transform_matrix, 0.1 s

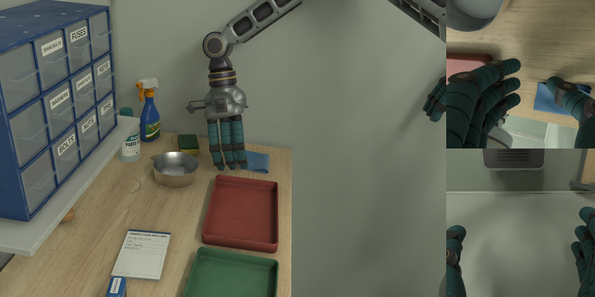R 448 59 242, 0 0 -100, 0 100 0, 202, tips 0 -119 232, 37 116 235, 0 116 235, -37 116 235. L 309 752 46, -24 -23 -94, 97 -5 -24, 48, tips 0 64 233, 37 -12 234, 0 -13 235, -37 -12 234. Camera -722 667 669, 86 10 -49, 15 -99 7
right matrix: -1.000 0.000 -0.002 0.448 0.000 1.000 -0.002 0.059 0.002 -0.002 -1.000 0.242; gripper: 0.202; thumb: 0.000 -0.119 0.232; index: 0.037 0.116 0.235; middle: 0.000 0.116 0.235; ring: -0.037 0.116 0.235
left matrix: -0.010 0.970 -0.245 0.309 0.971 -0.049 -0.235 0.752 -0.240 -0.240 -0.941 0.046; gripper: 0.048; thumb: 0.000 0.064 0.233; index: 0.037 -0.012 0.234; middle: 0.000 -0.013 0.235; ring: -0.037 -0.012 0.234

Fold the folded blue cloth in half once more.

right matrix: -1.000 0.000 -0.001 0.449 0.000 1.000 -0.001 0.059 0.001 -0.001 -1.000 0.242
left matrix: -0.006 0.962 -0.274 0.310 0.967 -0.063 -0.245 0.746 -0.253 -0.266 -0.930 0.048; gripper: 0.055; thumb: 0.000 0.071 0.233; index: 0.037 -0.013 0.235; ring: -0.037 -0.013 0.235
